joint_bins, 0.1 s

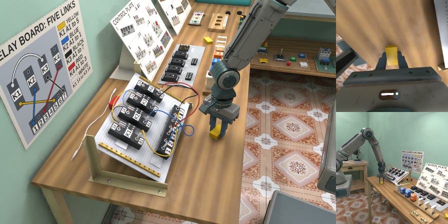R joints 0 41 18 117 -28 27 -39, 493 112 22, 0 0 -100, 98 -22 0, 29. Torso joints 529. Base. Camera 298 831 708, 36 -68 -64, -88 -47 -1

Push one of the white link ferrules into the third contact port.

132 131 134 125 121 131 110 57 128 128 128 128
